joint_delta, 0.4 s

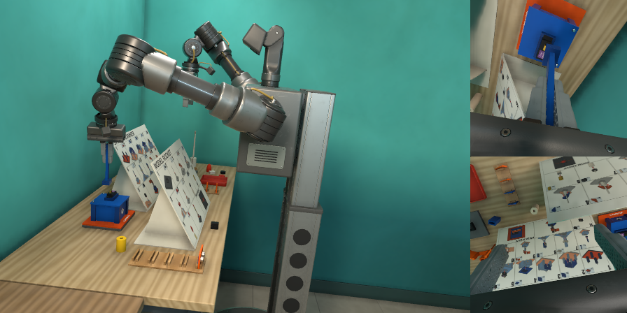R joints 136 27 -87 128 -81 46 -165, 354 -157 413, 0 0 -100, 0 100 0, 110. L joints 112 20 -112 94 -61 20 85, 565 115 225, 3 -21 -98, 99 14 0, 7. Torso joints 721. Base. Camera 120 1257 546, 2 -97 -23, -99 -4 10

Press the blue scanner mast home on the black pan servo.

R500500500500500500500500 L498492483508520510437493 B500500500
